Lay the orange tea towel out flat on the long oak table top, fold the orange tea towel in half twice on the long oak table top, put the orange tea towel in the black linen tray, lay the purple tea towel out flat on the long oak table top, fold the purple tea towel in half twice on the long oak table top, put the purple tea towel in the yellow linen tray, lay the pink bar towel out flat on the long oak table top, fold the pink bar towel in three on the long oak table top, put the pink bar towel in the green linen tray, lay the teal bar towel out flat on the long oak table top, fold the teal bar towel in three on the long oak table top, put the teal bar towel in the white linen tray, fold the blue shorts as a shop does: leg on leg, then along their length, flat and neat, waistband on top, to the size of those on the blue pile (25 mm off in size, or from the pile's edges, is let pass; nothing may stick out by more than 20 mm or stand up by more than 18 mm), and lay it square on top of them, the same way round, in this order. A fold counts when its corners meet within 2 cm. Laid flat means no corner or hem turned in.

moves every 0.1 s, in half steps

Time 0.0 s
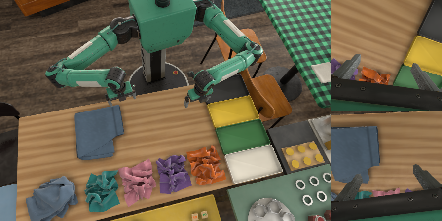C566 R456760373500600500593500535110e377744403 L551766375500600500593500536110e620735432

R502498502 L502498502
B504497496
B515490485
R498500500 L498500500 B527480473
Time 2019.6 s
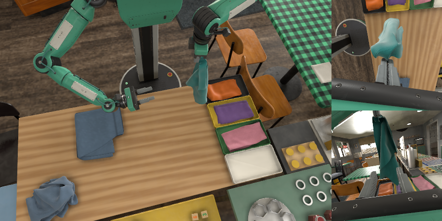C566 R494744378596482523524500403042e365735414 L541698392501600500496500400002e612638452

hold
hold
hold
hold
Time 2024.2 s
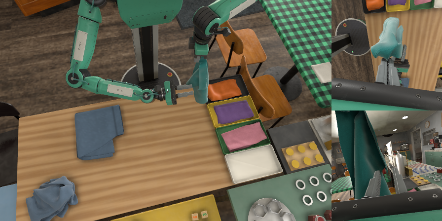C566 R542737378598480506506500400026e399750403 L541698392501600500497500400002e612638452

hold
hold
R498498504
hold
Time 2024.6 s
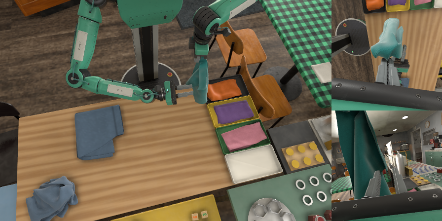C566 R542737378598480506506500400026e399750403 L541698392501600500497500400002e612638452

hold
hold
hold
hold
hold
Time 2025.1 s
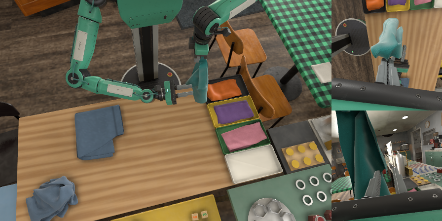C566 R542737379598480506506500400026e399750403 L541698392501600500497500400002e612638452

R518496504
R536494504
R546490505
R542490504
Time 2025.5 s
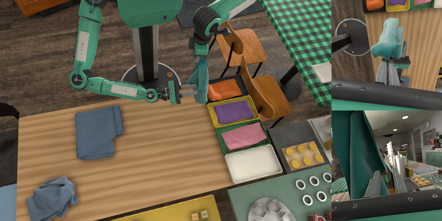C566 R548736379598480506506500400026e405750401 L541698392501600500497500400002e612638452

R526492505
R508494503
hold
hold
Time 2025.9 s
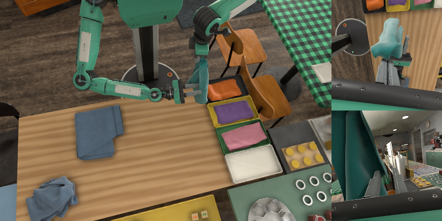C566 R552735379598480506506500400026e408750400 L541698392501600500497500400002e612638452

hold
hold
hold
hold
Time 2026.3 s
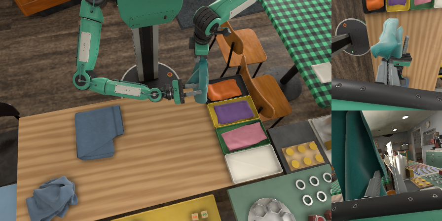C566 R551735379598480506506500400026e408750400 L541698392501600500497500400002e612638452

hold
R498498502500500498497
R498498502500500500496
R500498504500500500497
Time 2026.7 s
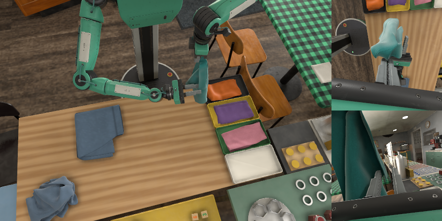C566 R551735379598480506506500400019e408750400 L541698392501600500497500400002e612638452

hold
R500500502500500500497
hold
R498498502500500500497
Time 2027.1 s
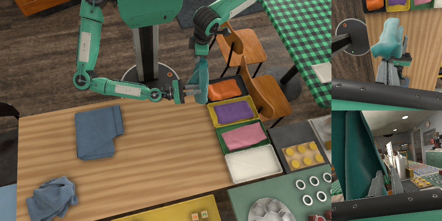C566 R551735379598479506506500400013e408750400 L541698392501600500497500400002e612638452

hold
R498498504500500500497
hold
R500498502500500500497
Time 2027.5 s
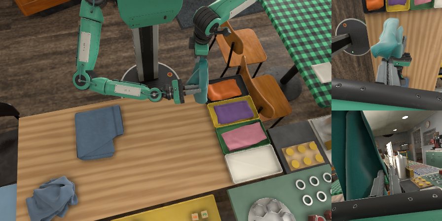C566 R551735379598479506506500400005e408750400 L541698392501600500497500400002e612638452

hold
R500498502500500500497
hold
hold
hold
hold
R498498502500500500504
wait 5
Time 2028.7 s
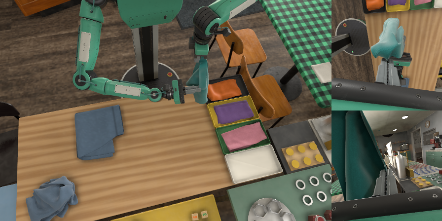C566 R551735379598480506506500400002e408750400 L541698392501600500497500400002e612638452

R488486503499494512500 L516500506
R478476504499490526500 L531502507
R472472503501488532500 L537502508
R472474503501488532500e470342437 L537504510
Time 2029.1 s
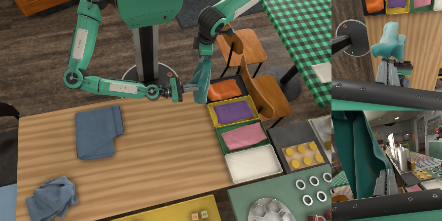C566 R548732379599494511512502401002e402732391 L547699393500600500497500400002e616639455

R470472503501488534500e479334448 L537504510
R469472505501488534500e488338463 L539504510
R470472503501488534500e496342476 L539504508
R470472503501488532500e505348488 L535504508e509510507
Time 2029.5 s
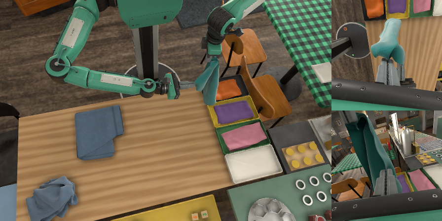C566 R541726379596518520519507402002e398698382 L555700394500600500497500400002e621642460

R471468505495492532500e510348499 L525504507
R473468507489496533500e517352510 L514502505
R475468510489496533500e522358518 L507504507
R475466510489496531500e527362527 L507504507
